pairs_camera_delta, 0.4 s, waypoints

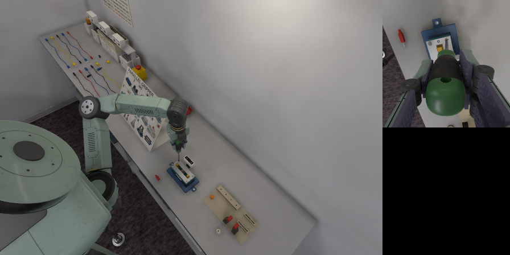R -60 80 1011, -4 59 80, 89 -35 30, 30. Base. Camera 1094, 3 -59 -81

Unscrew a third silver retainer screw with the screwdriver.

position x=+2 y=-2 z=-3 rotation rx=+1.0 ry=-15.4 rz=-21.5 grip=-30 | base forward=+0 left=+0 turn_left=+0.0
